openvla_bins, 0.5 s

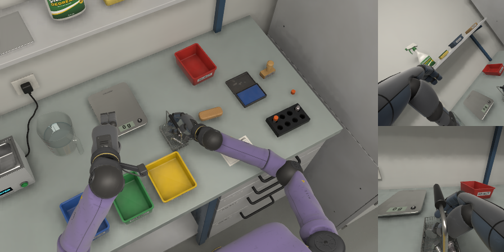R -61 4 1531, -70 29 65, -6 -93 36, 11, tips 17 26 106, 26 53 106, 7 53 106. L -195 27 1047, -12 5 99, 17 99 -3, 83, tips 16 11 104, 26 -92 107, 7 -92 107. Camera 1393, 4 -49 -87

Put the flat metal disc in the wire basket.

162 99 98 144 164 129 209 128 102 128 128 155 128 128 153 129 128 128 128 128 128 128 255 128 128 128 128 128 128 128 128 128
